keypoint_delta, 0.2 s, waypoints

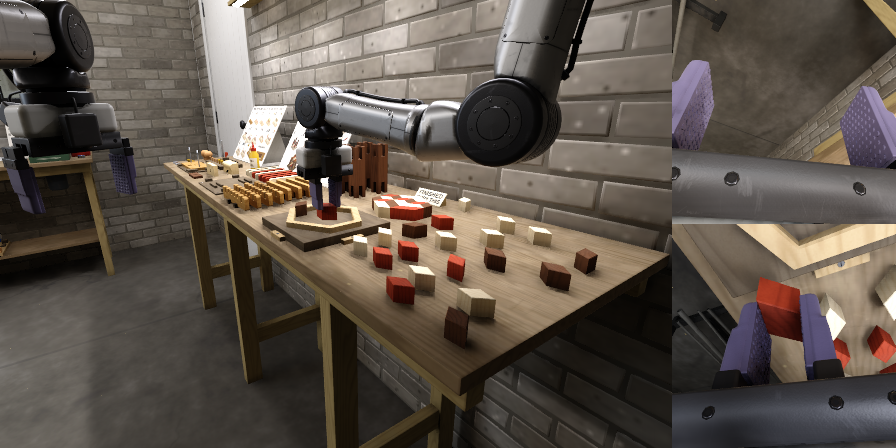R -25 181 697, 0 100 0, 93 0 38, 25. L -318 96 449, 0 100 0, 57 0 82, 94. Base. Camera 274, -1 31 95, 100 3 0

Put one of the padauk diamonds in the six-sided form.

R491500540522500506474500494 L500500500500500500500500500 B500500500
